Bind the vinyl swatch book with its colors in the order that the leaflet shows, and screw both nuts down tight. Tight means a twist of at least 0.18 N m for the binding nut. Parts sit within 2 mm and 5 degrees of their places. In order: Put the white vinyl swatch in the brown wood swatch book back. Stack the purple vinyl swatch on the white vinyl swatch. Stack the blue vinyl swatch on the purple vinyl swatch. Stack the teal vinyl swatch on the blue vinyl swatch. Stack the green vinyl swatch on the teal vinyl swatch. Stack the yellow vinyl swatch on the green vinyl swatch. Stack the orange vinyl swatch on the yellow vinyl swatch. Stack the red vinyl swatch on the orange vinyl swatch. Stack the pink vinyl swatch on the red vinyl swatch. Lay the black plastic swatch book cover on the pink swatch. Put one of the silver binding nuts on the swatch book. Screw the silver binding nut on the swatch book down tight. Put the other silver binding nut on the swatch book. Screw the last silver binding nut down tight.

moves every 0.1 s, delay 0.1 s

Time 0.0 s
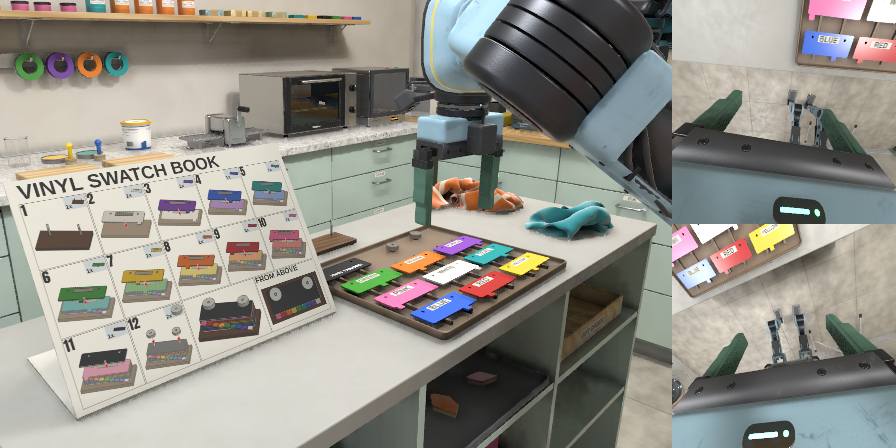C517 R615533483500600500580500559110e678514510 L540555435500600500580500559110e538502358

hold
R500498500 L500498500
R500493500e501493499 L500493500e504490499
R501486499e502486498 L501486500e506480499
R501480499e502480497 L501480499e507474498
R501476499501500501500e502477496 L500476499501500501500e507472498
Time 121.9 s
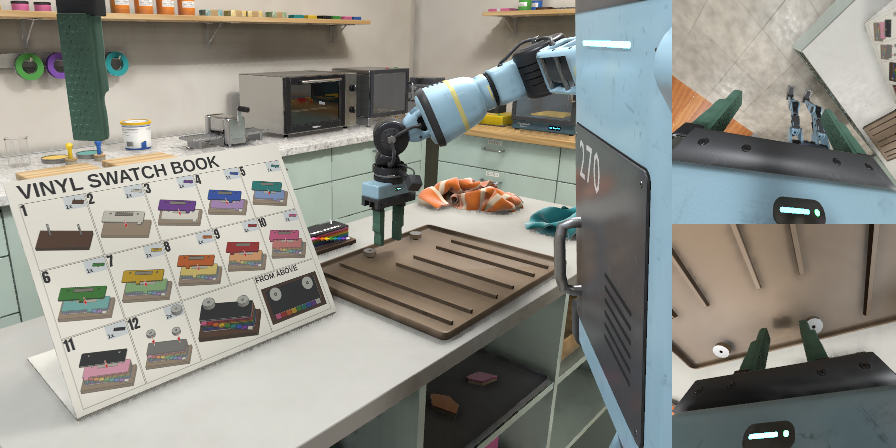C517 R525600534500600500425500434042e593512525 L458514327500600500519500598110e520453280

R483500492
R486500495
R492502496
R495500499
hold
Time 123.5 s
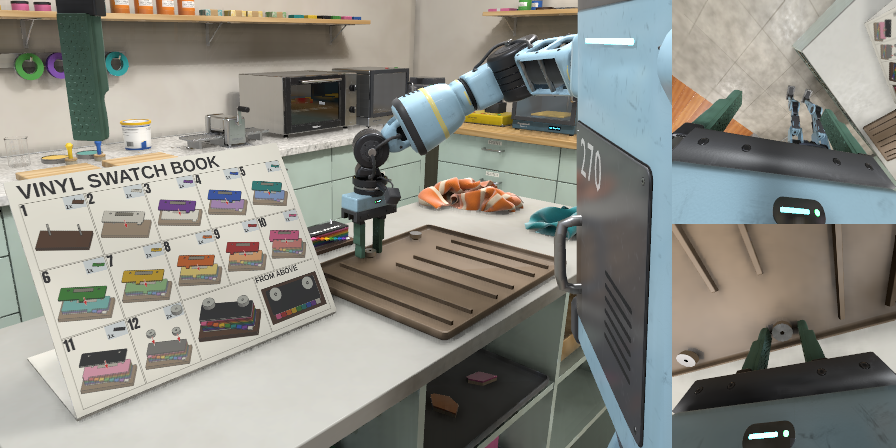C517 R517605531500600500424500435038e584512524 L458514327500600500519500598110e520452281

hold
hold
hold
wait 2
R500498500
R500488500
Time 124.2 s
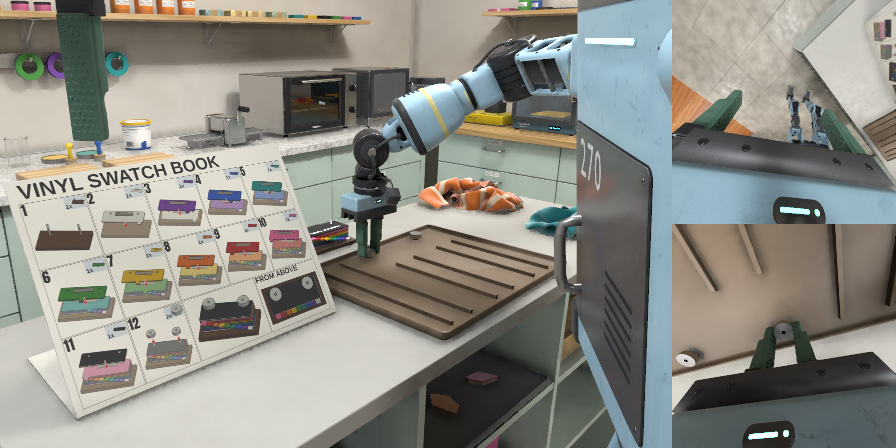C517 R517605531500600500424500435024e585512524 L458514327500600500519500598110e520452281

R499476500
R496469503500498500500
R495469506500496500500
R495479506500490500500
R496491505500484499500
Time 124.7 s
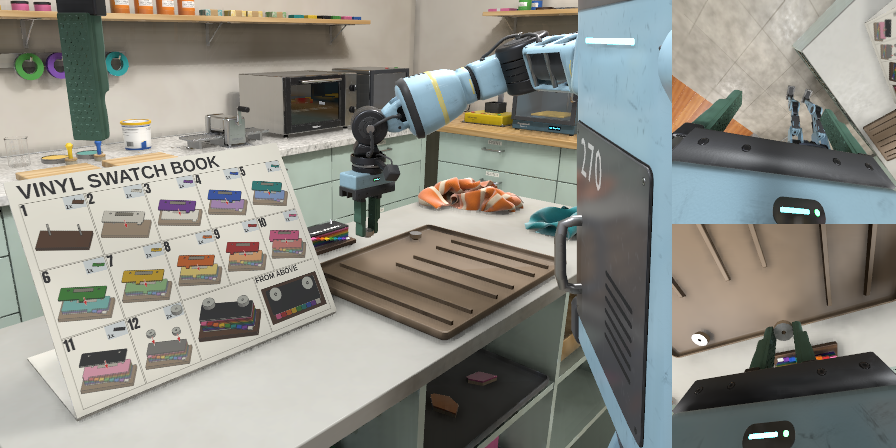C517 R516591532500600500427500432024e588510524 L458514327500600500519500598110e520452281

R497497505500482499500
R497499505500482500500
R497499505500482500500
R496499506500482500500
R495499506500482500500
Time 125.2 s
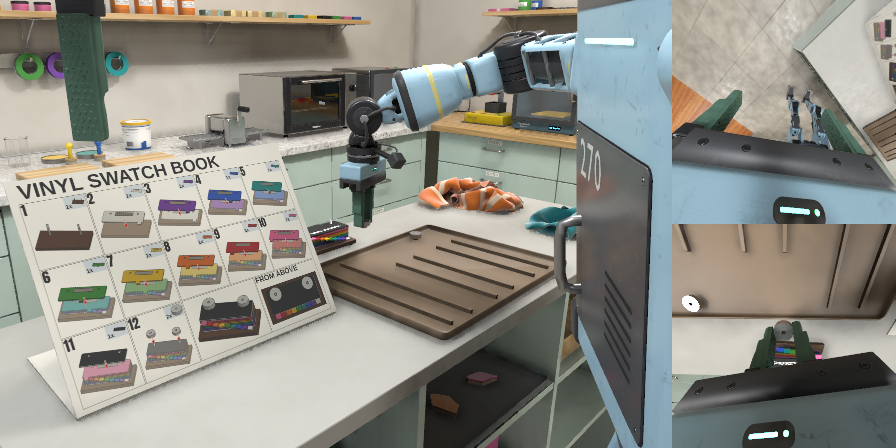C517 R514590535501600500454500411024e586510524 L458514327500600500519500598110e520452281

R495499506500482500500
R496498507500482500500e495497500
R496498508500482500500e494496500
R495498507500482501500
R495498507500482501500
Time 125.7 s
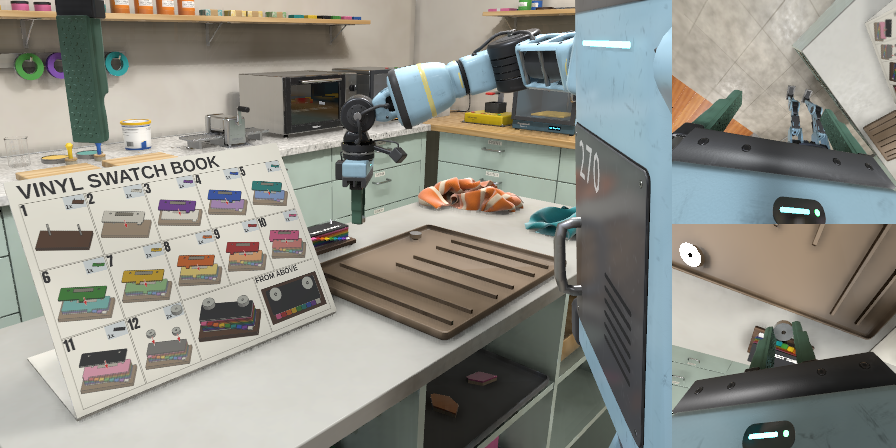C517 R511589539501600500488500401024e583509524 L458514327500600500519500598110e520453280

R496500507500482500500
R495500507500482500500
R495500507500481500500
R496500507500481500500
R496499507500482500500
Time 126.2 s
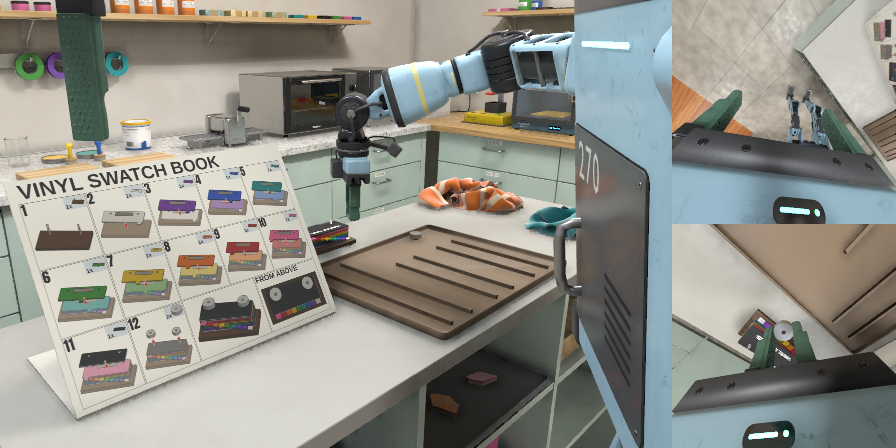C517 R509589543500600500523500403024e579509523 L458514327500600500519500598110e520453280

R495499507500482500500
R495500507500482500500
R495500507500482500500
R495499507500482500500
R495499507500482500500
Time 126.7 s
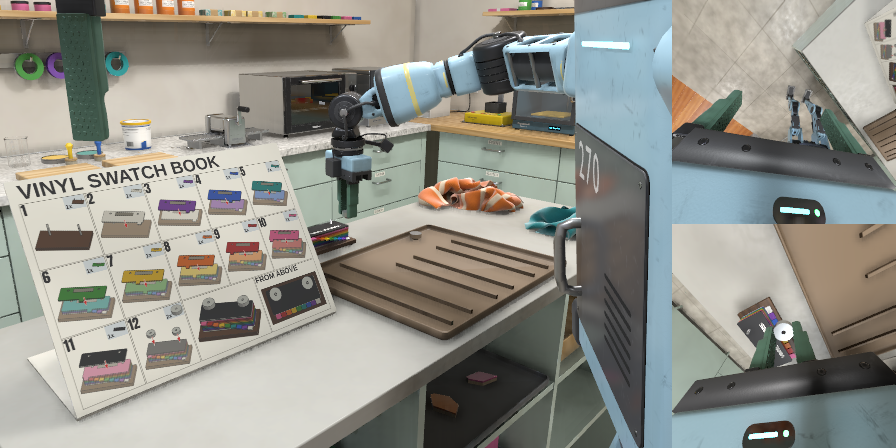C517 R506588547500600500555500417024e575510523 L458514327500600500519500598110e520453280

R495499507501482500500
R495499507501482500500
R496499507500482500500
R496499507500482500500
R495500507500482500500
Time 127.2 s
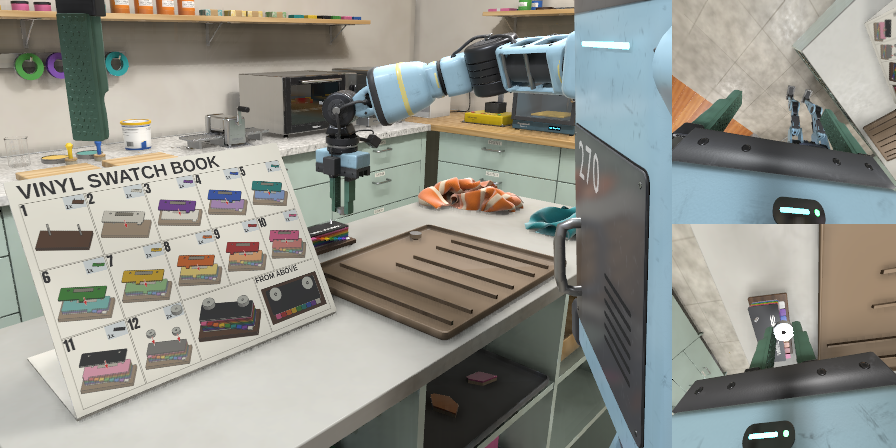C517 R504588550500600500580500440024e571511521 L458514327500600500519500598110e520453280

R495500506500482500500
R495499506500482500500e492498496
R495499506500481500500
R496499506500481500500
R497502505500482500500
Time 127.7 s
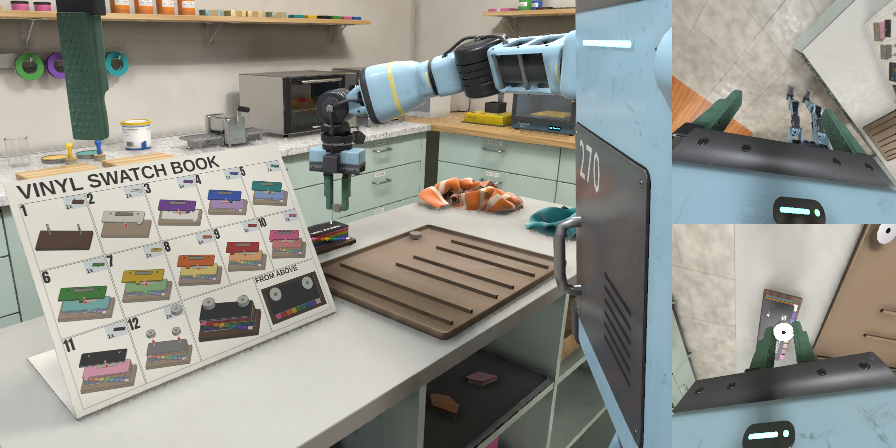C517 R501587554500600500596500472024e566511520 L458514327499600500519500598110e520453281

R497500505500482500500
R497500504500482500500
R497500503500484500500
R498500503500486500500
R498501505500490500500
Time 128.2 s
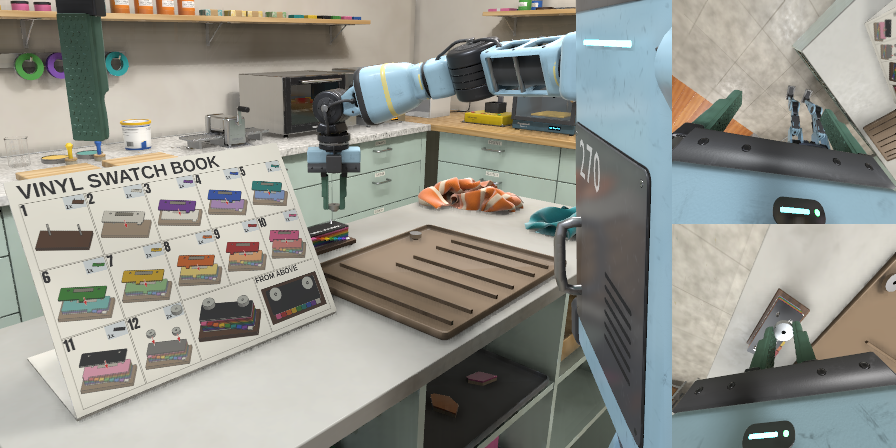C517 R499588556500600500600500505024e563513518 L458514327500600500519500598110e520453281

R496503506500493500500
R496507505
R498510503501499500500
R499507501
hold
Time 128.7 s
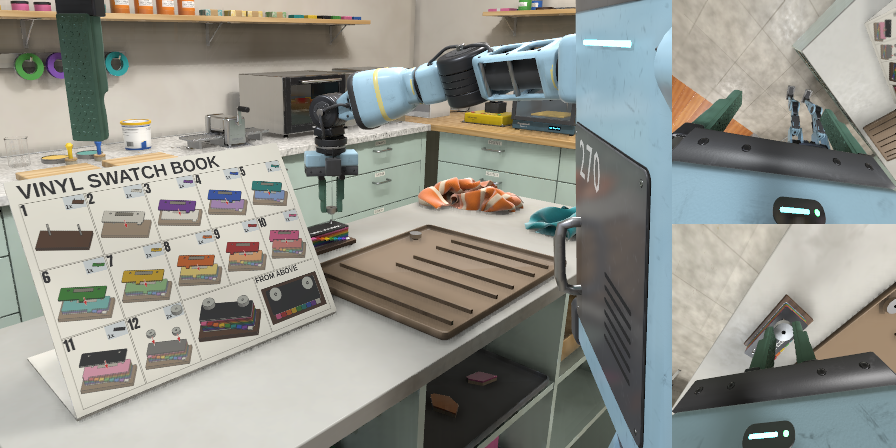C517 R498591558500600500599500514024e559515516 L458514327500600500519500598110e520453281

hold
hold
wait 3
R500502500
R500504499
R499505499
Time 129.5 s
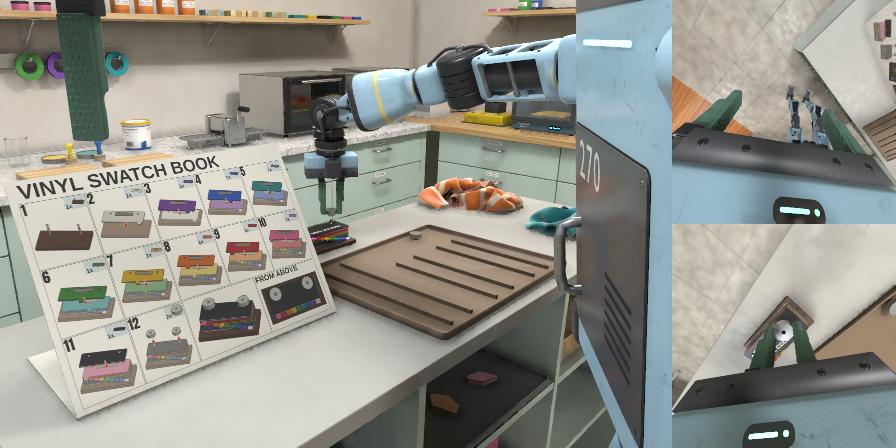C517 R498592558500600500599500514024e559516516 L458514327500600500519500598110e520453280

R499504500
R499503500
R499502500
hold
hold
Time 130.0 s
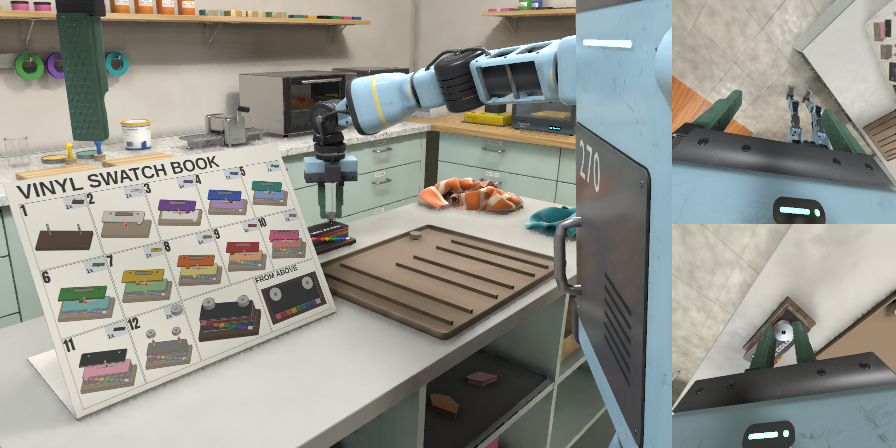C517 R498593558500600500599500514024e558517516 L458514327500600500519500598110e520453281

hold
R501501500
R501503500
R500504500
R500503500
R500503500
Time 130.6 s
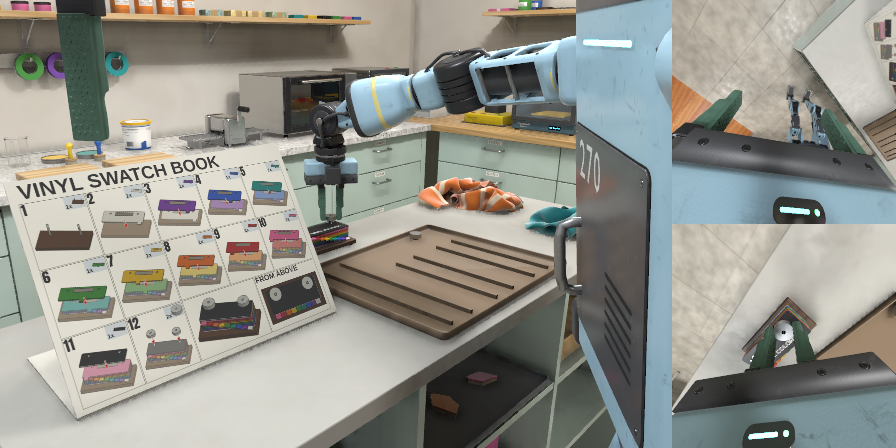C517 R498595558500600500599500514024e558517516 L458514327500600500519500598110e520453281

R500502499
hold
hold
hold
R500505499
R499508500499503500500
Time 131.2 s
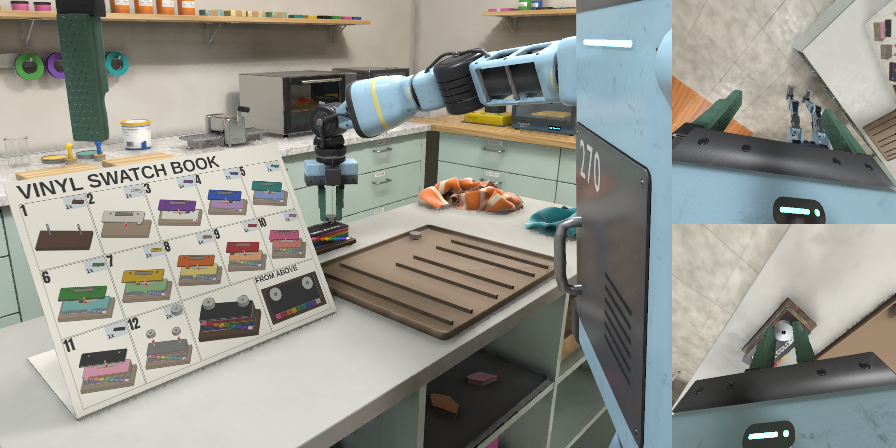C517 R498595558500600500599500514024e558518516 L458514327499600500519500598110e520453281

R499509500499522500500
R499509500500541499500
R500509500500550499500
R500508500500552500500
R500508500500552500500
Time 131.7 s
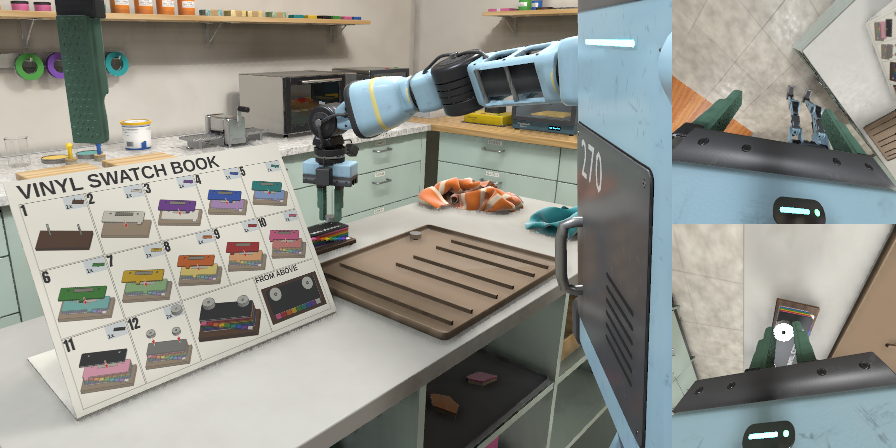C517 R497595558500600500584500445024e557518515 L458514327500600500519500598110e519453281

R501508500500552500500
R501507500500552500500e497499500
R501507500499553499500e496499498
R501507500499553499500e497501498
R501507499500552500500e499502500
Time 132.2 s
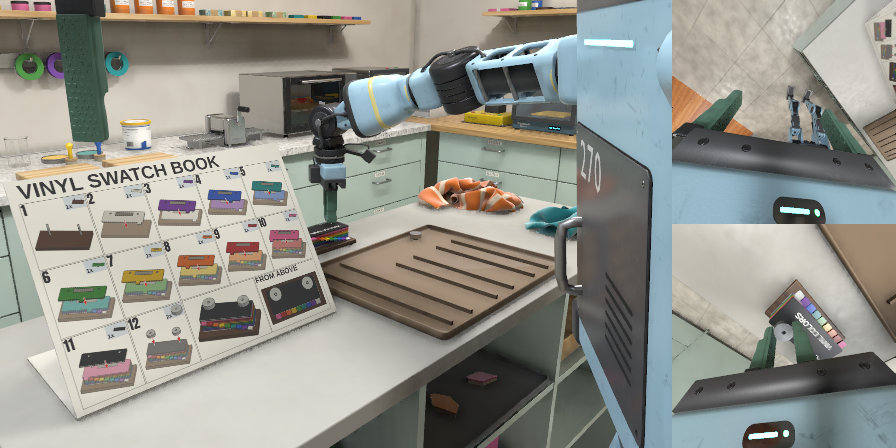C517 R497595559500600500500500400024e556517515 L458515327500600500519500598110e519453281

R501507499500552500500e499502500
R501507499499553499500e498502498
R501507498499553499500e498501499
R500506498499552499500
R500506497499552499500
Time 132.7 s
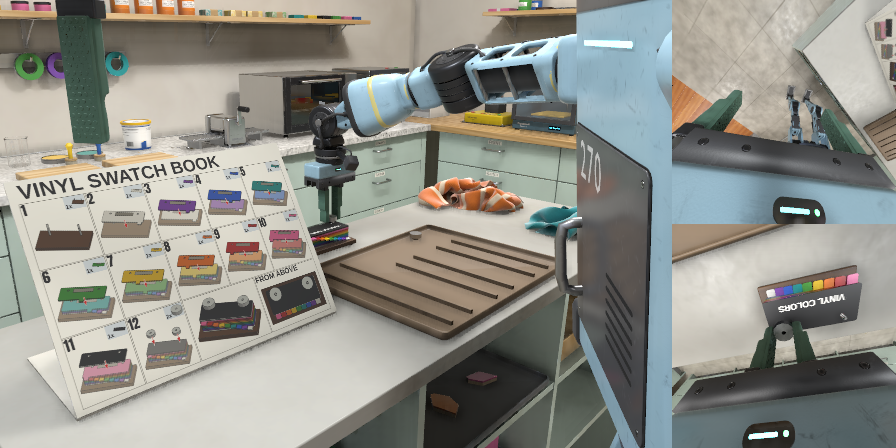C517 R498595559500600500416500445024e556516514 L458514327500600500519500598110e520453281

R500506497500552500500
R500507497500552500500
R500507497499552500500
R499507497499552500500
R499507497499552500500
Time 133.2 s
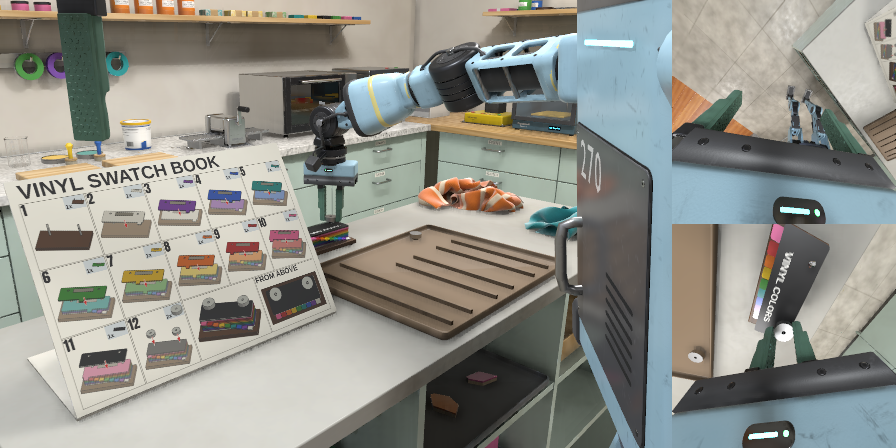C517 R498595559500600501408500540024e556516515 L459514327499600500519500598110e520453281

R499507497499553500500
R498507497499553500500
R498506497499552500500
R498506497499552500500
R498507497499552500500
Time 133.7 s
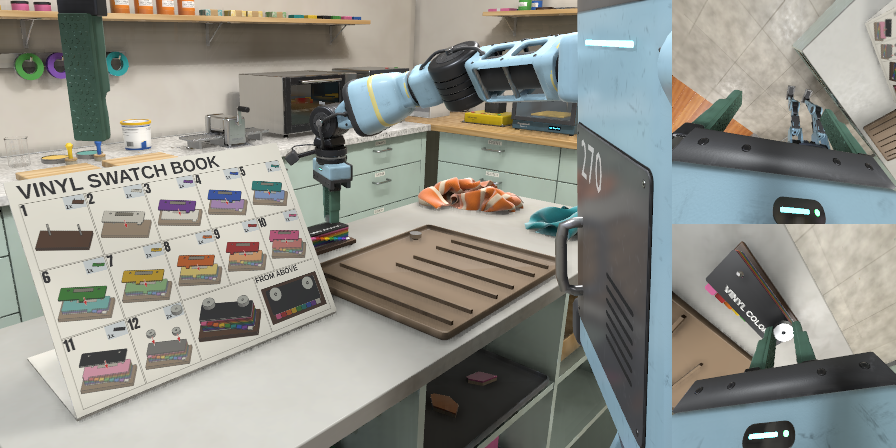C517 R498595559500600500483500599024e556515515 L459514327499600500519500598110e520453281

R498507498499548500500e496500497
R498507498500530500500
R498507498500511500500
hold
hold
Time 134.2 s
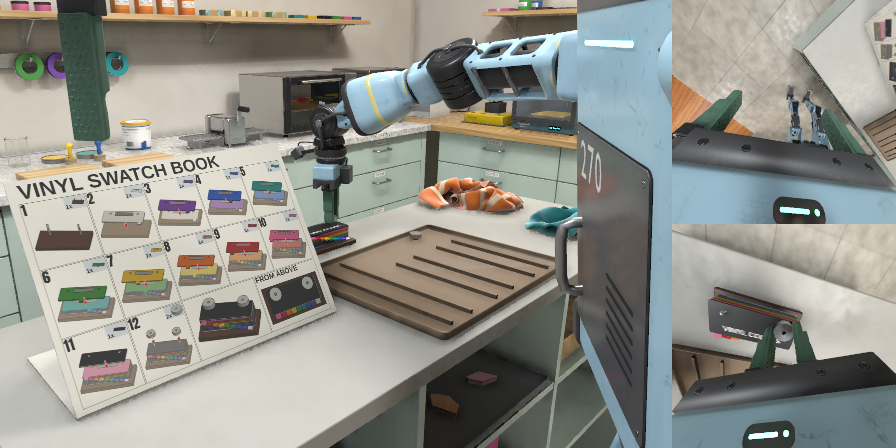C517 R498595558500600500530500596024e555514514 L459514327499600500519500598110e520453280

R498507499499500500514
hold
hold
hold
R500500499
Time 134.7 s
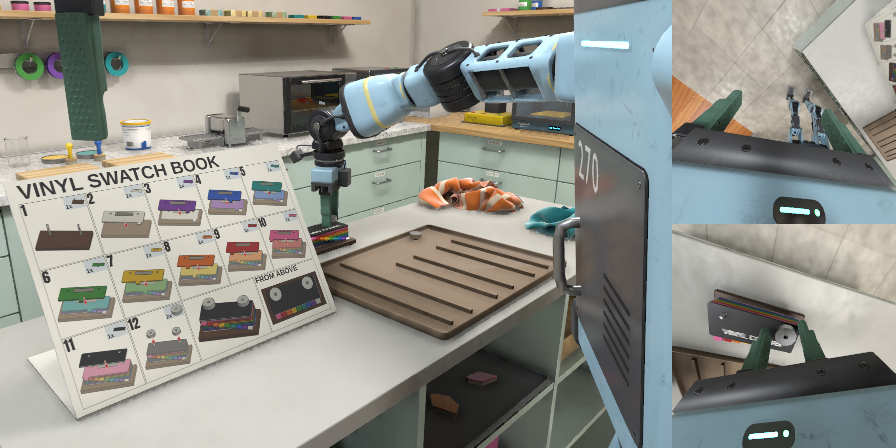C517 R497597558500600499530500596038e554515514 L458514327499600500519500598110e520453280

R500498500
R499496501500496500500
R500497501500477500500
R500500500500457500500
R501501500500448500500
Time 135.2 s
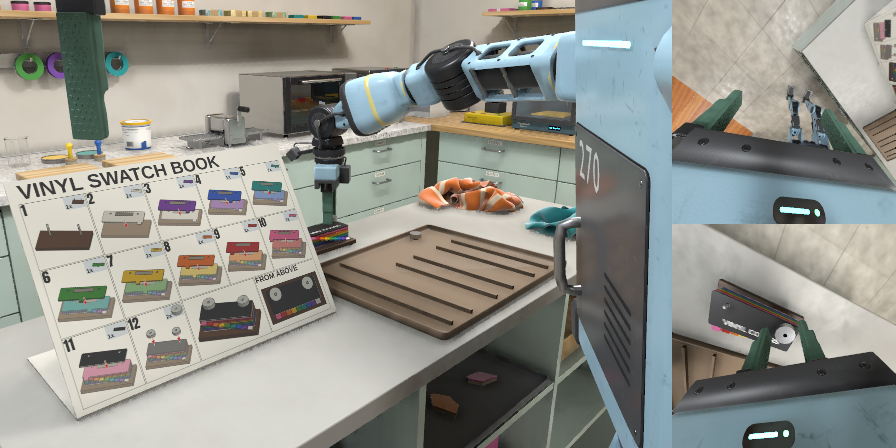C517 R497596558500600500496500600038e555515514 L458514327499600500519500598110e520453280

R501501500500446500500
R500501500500446500500
R500502500500447500500
R500501500500447500500
R501501500500446500500
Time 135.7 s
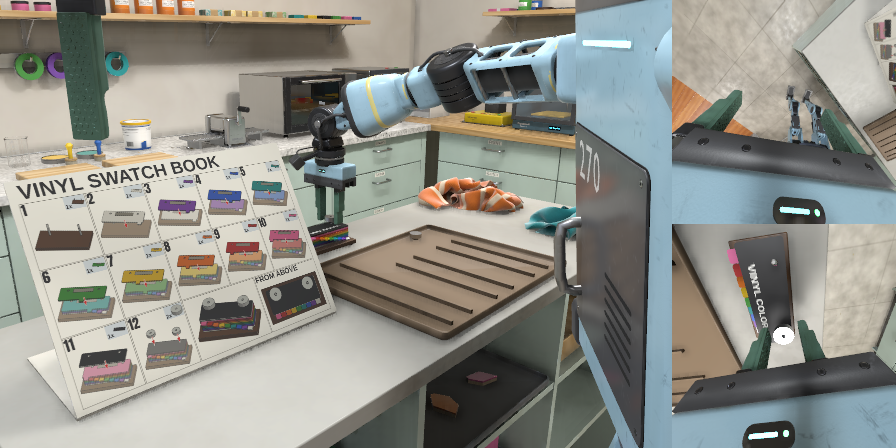C517 R497596558500600500413500549038e556516514 L458514327499600500519500598110e520453280

R501500500500446500500
R500500500500446500500
R500500500500446500500
R500501500500446500500
R500501500500446500500e498499499
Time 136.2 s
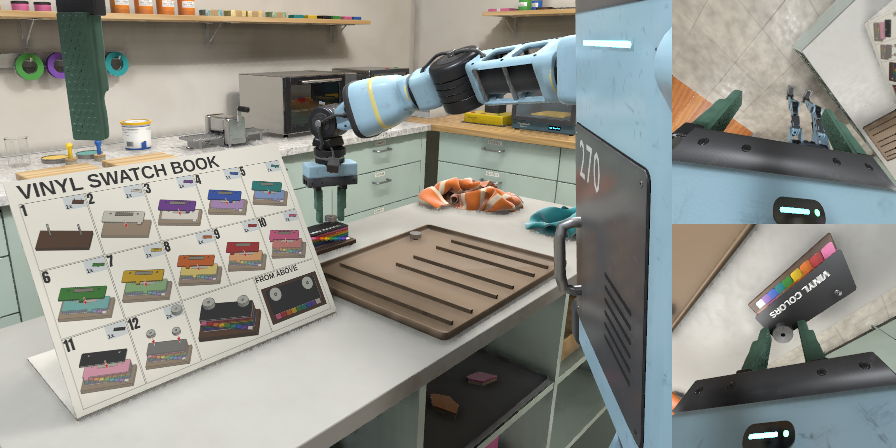C517 R497596558500600500414500450038e556517515 L458514327499600500519500598110e520453280

R500500500500446500500
R499499500500446500500
R501502500500446500500
R500501500499446500500
R500500500500447500500
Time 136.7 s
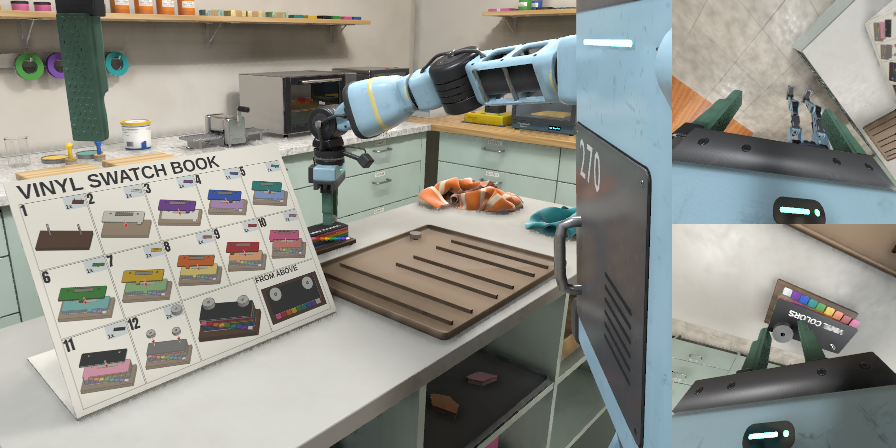C517 R497596559500600500499500400038e556517515 L458514327500600500519500598110e520453281

R499501499500447500500
R500501500500446500500
R500501500500446500500
R501499500500446500500
R500499500500446500500
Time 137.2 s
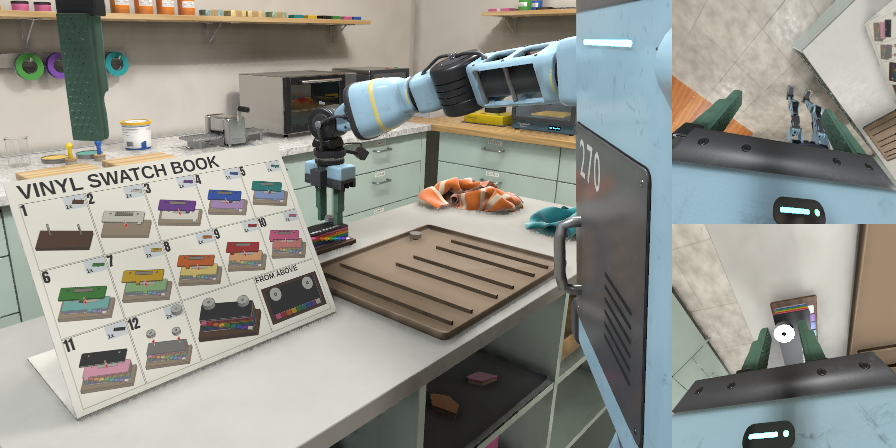C517 R497596558500600500585500447038e557518515 L458514327500600500519500598110e520453281

R500500500500446500500
R501501500500446500500
R501500500499446500500
R501500501500447500500e498498500
R500500501500450500500
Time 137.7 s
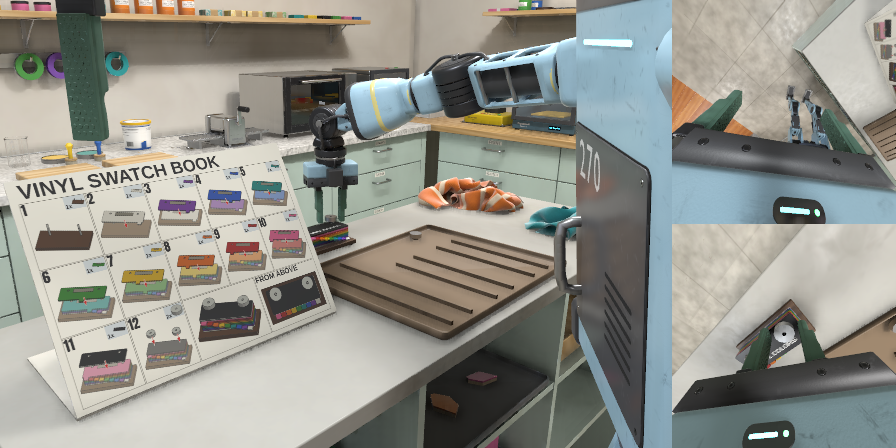C517 R498596559500600500589500545038e557518515 L458514327500600500519500598110e520453281

R500500500500469500500
R500501499500489500500
hold
hold
hold
R500500500500500500462
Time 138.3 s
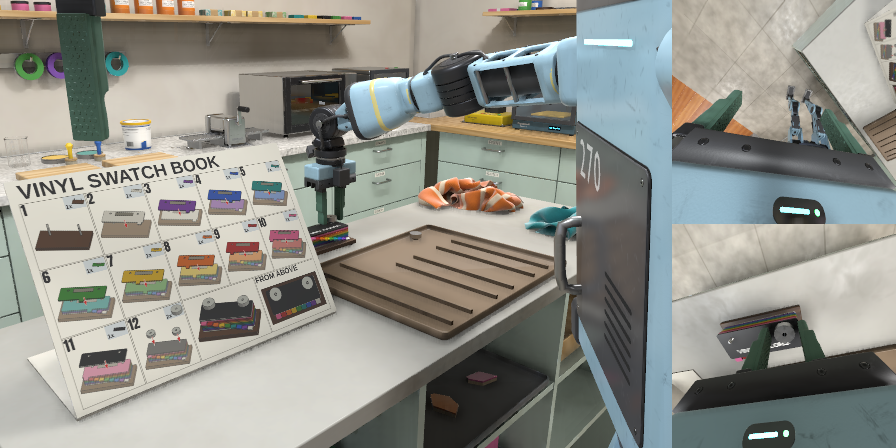C517 R498596558500600500573500568038e557518515 L458514327500600500519500598110e520453281

hold
hold
R500500500
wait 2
R500501500
R500504500
R500505500500513500500
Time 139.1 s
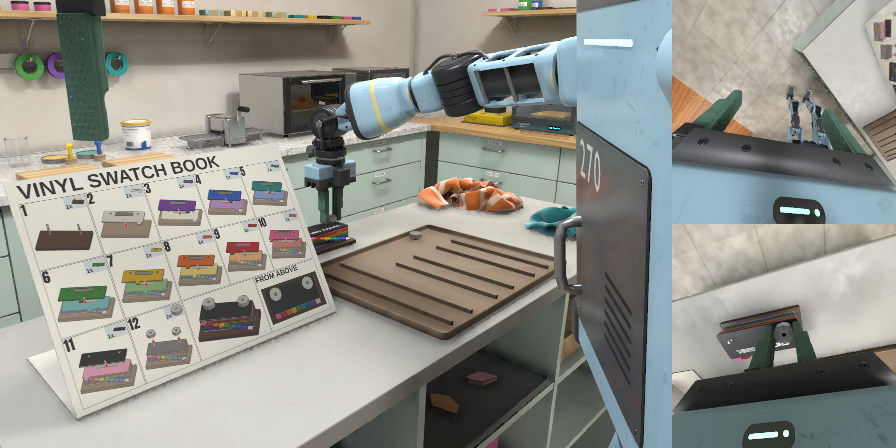C517 R498596558500600500573501568026e557518515 L458514327499600500519500598110e520452281

R500505500500535499500
R499505500500549499500
R499505500500554500500
R500504500500555500500
R499504500500554500500
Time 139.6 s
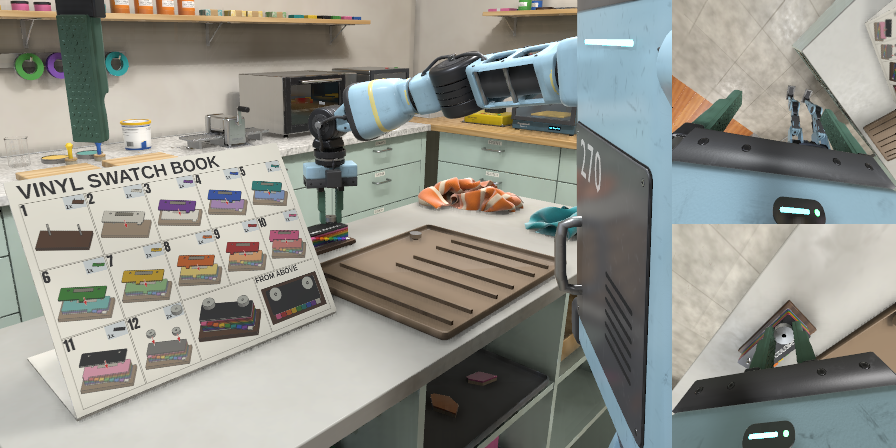C517 R497596559500600500600500499024e556519514 L458514327500600500519500598110e520453281

R499504500500554500500
R500504500500555500500
R500504499500555500500
R499504499500555500500
R499503499500555500500e499497501
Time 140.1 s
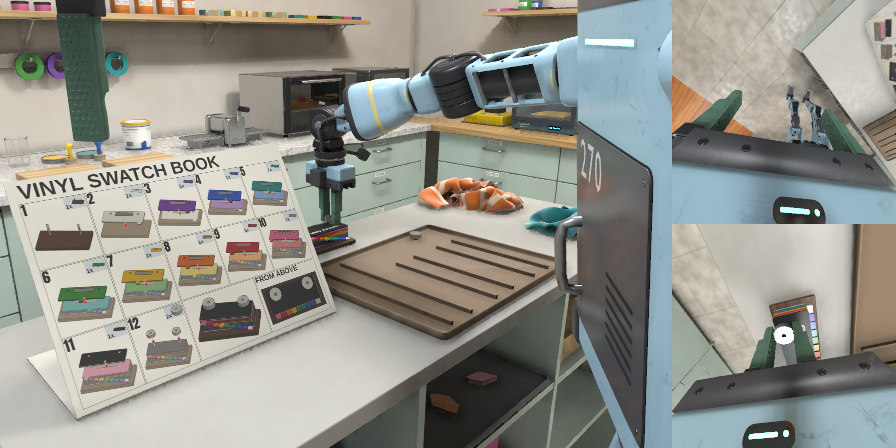C517 R498596559500600500551500414024e556519514 L458514327500600500519500598110e520453281

R499503500500555500500
R499503500500555500500
R499503499500554500500
R499503499500554500500
R499503499500555500500
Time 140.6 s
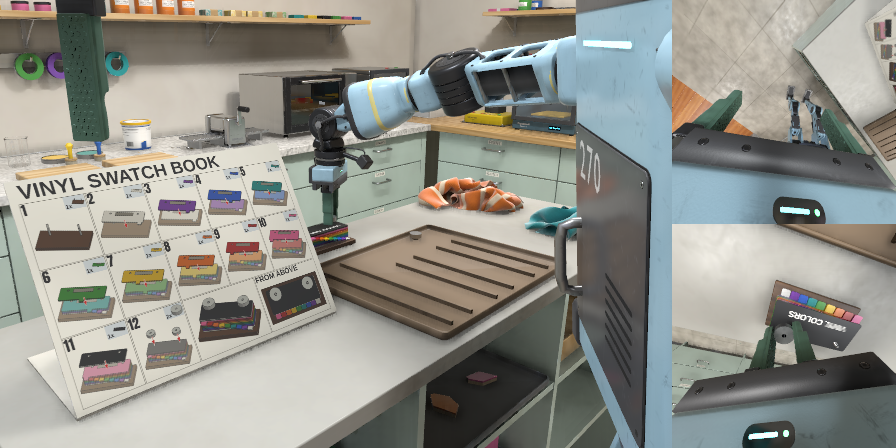C517 R498596559500600500452500412024e556518515 L458514327499600500519500598110e520453280

R499503499500555500500
R499503500500555500500
R499503500500555499500
R500503500500554499500e496497498
R500503499500554500500
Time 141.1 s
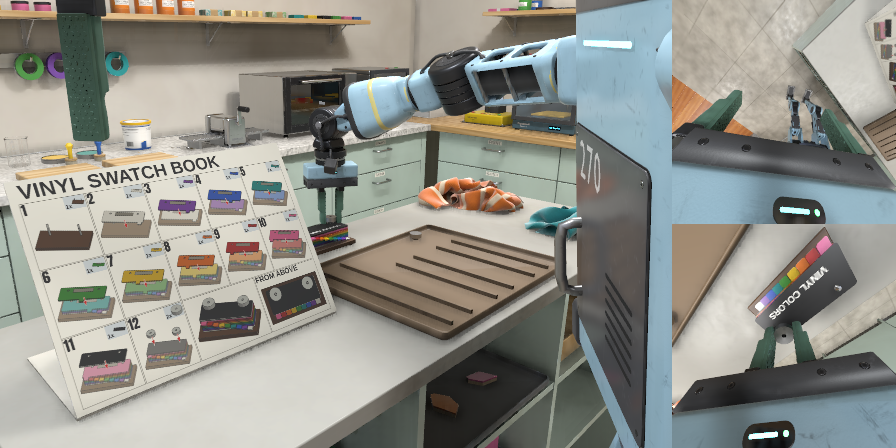C517 R498596559500600499400500496024e555517514 L458514327499600500519500598110e520453280

R500503499500555500500
R500503499500555499500
R500503499500555500500
R500503499500555500500
R500503499500555500500
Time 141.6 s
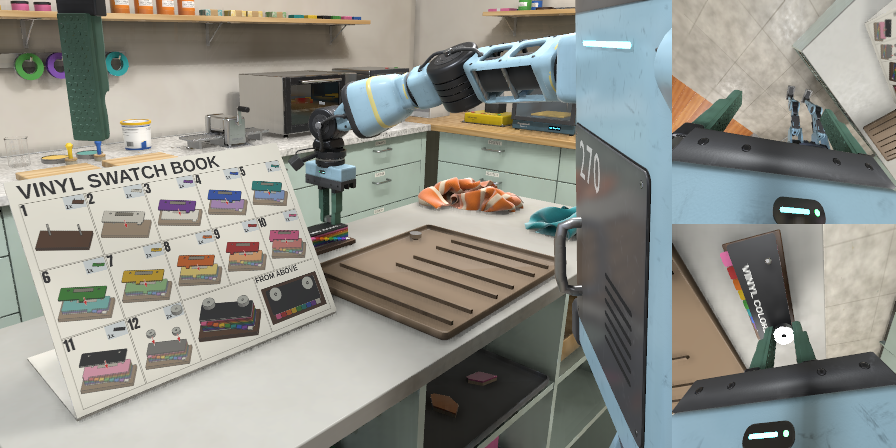C517 R498596558500600500445500584024e555516515 L458514327499600500519500598110e520453280

R500503499500555500500
R500503499499555500500
R500503499499542500500
R500503499500520500500
hold
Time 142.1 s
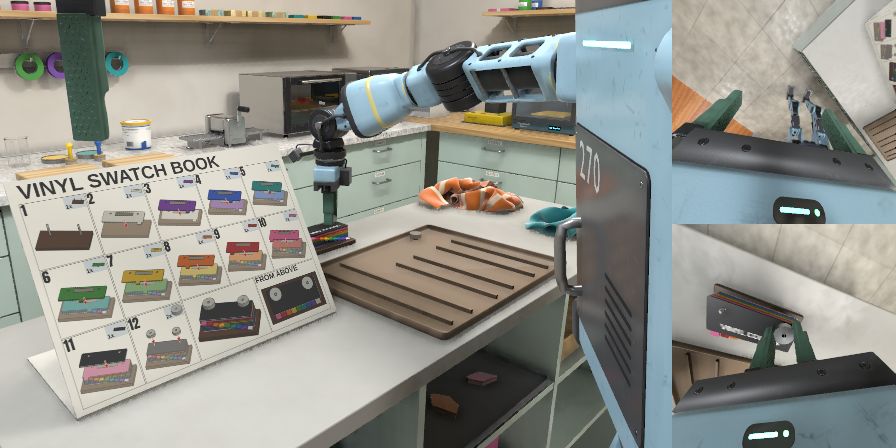C517 R497597558500600500530500595024e555515514 L458514327500600500519500598110e520453280

R500503499499501500500
hold
hold
R500503499500500500515
R500503499500500500514
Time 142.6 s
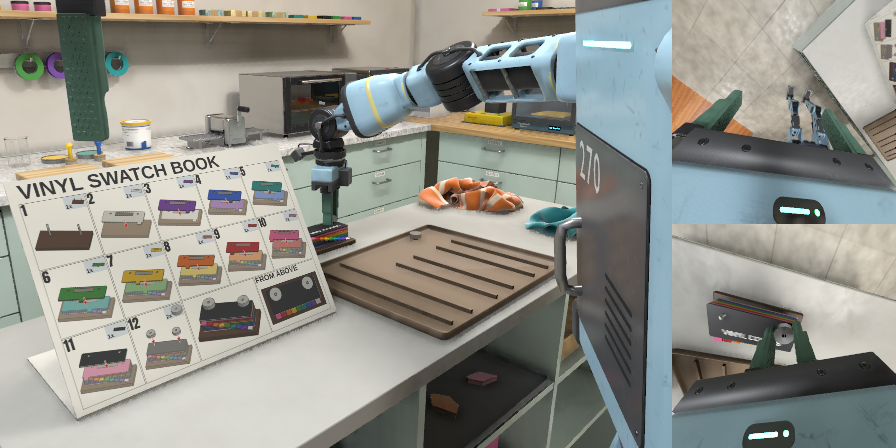C517 R497597558500600500532500595024e555515514 L458514327499600500519500598110e520453280

hold
hold
R500499500
R501497499
R501496500500488500500
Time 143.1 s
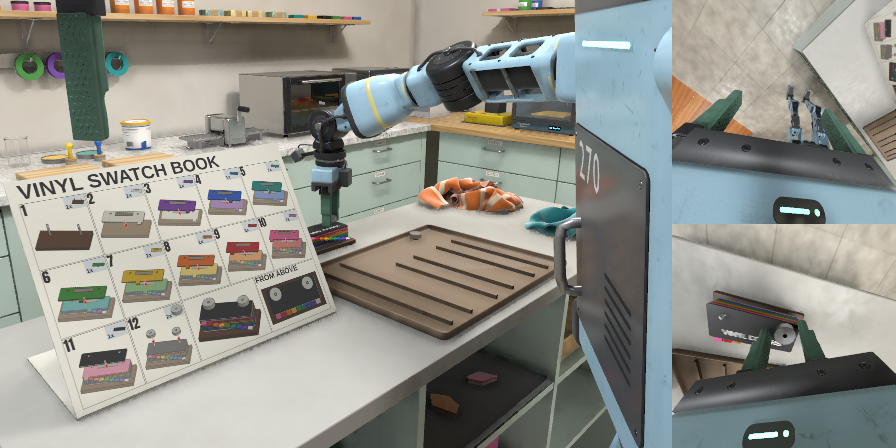C517 R498596558500600500532500595038e556515515 L458514327499600500519500598110e520453280

R501498500500466500500
R500500500500451500500
R499501500500447500500
R500500500500446499500e497500498
R500500499500446500500
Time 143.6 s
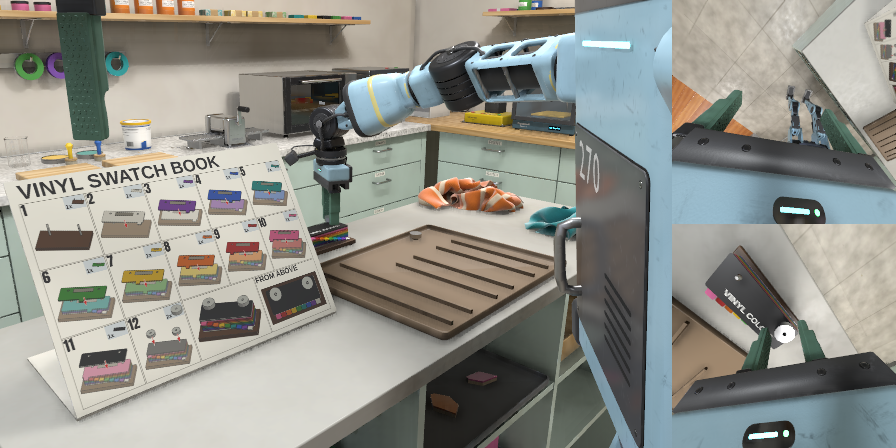C517 R498596558500600500450500587038e556515515 L458514327500600500519500598110e520453280

R500499499500446500500
R501501500500446500500
R499500500500446500500
R500501501500446500500
R500501501500446500500
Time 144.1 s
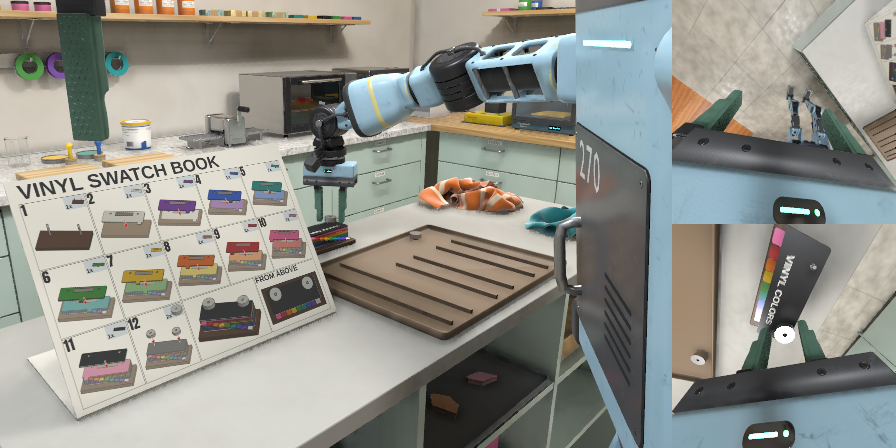C517 R498596558500600500400500501038e557516515 L458514327499600500519500598110e520453280

R500501500500446500500
R500500500500446500500
R500500500500447500500
R500500501500447500500
R500500501500446500500
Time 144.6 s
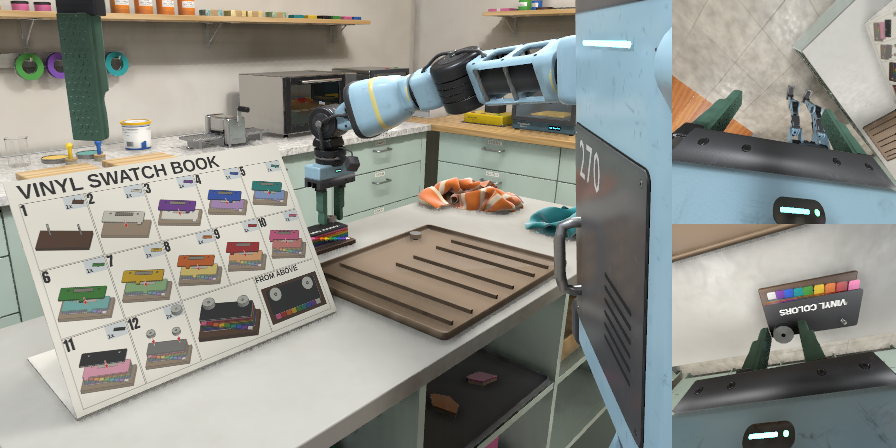C517 R498596558501600500447500415038e557517515 L458514327499600500519500598110e520453280

R499501500500446500500e498499499
R500501500500446500500
R500499500500446500500
R501500500500446500500
R500500500499446500500
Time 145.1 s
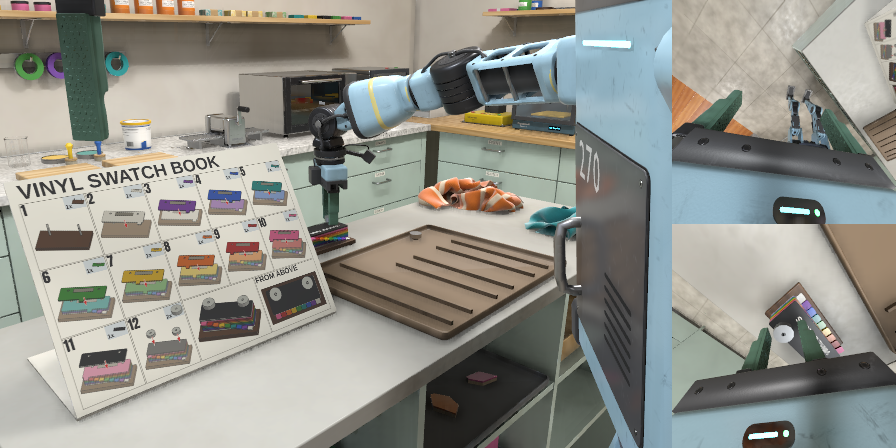C517 R498596558500600501545500411038e557517515 L458514327499600500519500598110e520453280

R500500500499446500500
R500501500500446500500
R500501499500446500500
R500500499500447500500
R500499500500447500500
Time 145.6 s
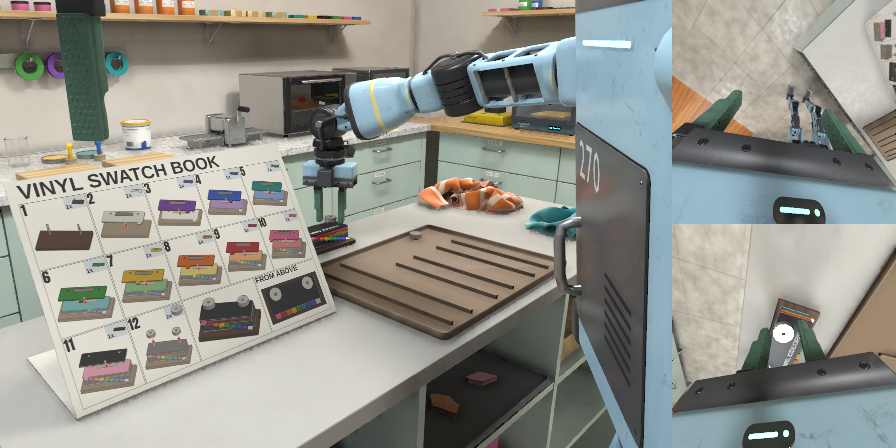C517 R497596558500600500600500493038e557518515 L458514327500600500519500598110e520453280

R501500500500446500500
R500501500500446500500
R500501501500458500500
R500500500500480500500
hold
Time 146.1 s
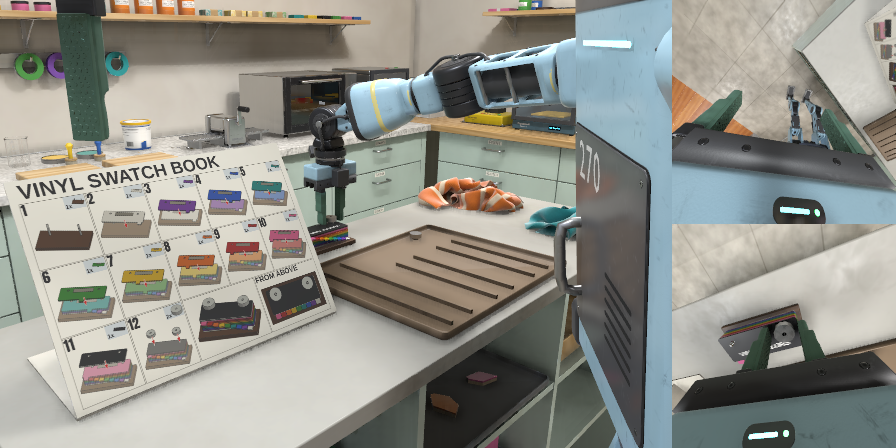C517 R498596558500600500575500566038e558519515 L458514327500600500519500598110e520453280

hold
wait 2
R499500500500500500462
hold
R500500500
hold
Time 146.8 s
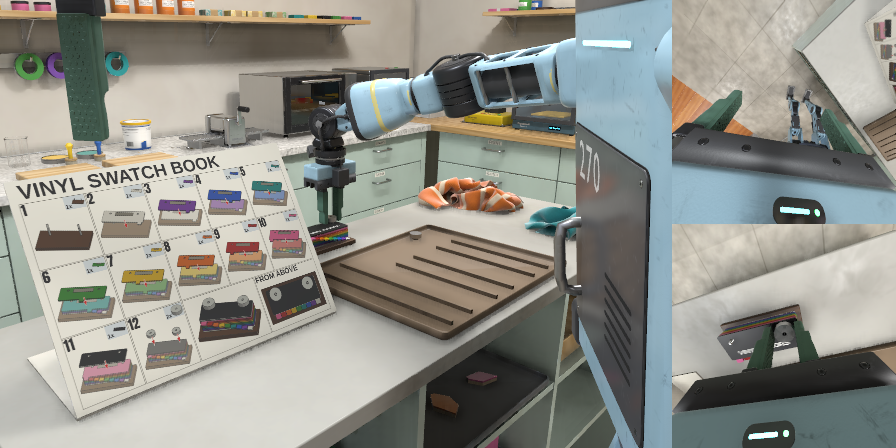C517 R497596558500600500575500566026e558519515 L458514327500600500519500598110e520453280

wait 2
R500502500
R500505500
R500506500500512500500e495500497
R500506500499534500500e496499498
R501505500499549499500
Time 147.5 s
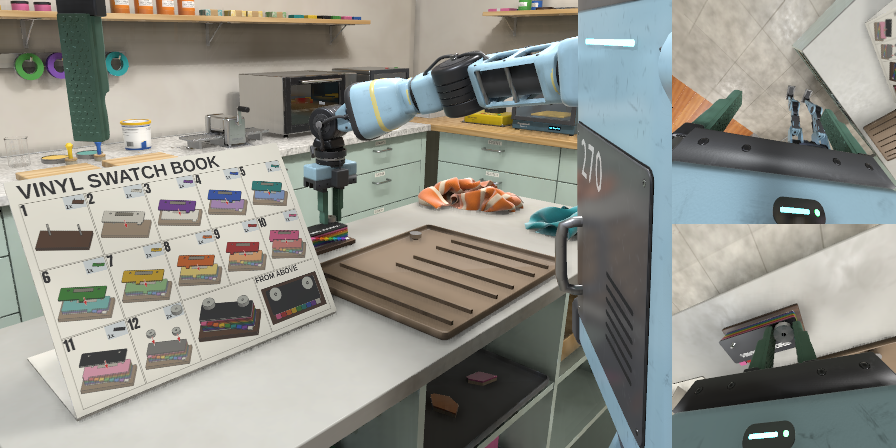C517 R497596558499600500589501546025e557518514 L458514327499600500519500598110e520452281

R501504500500554499500
R501504500500554500500
R501504501500554500500
R501504500500554499500
R501504500500555499500
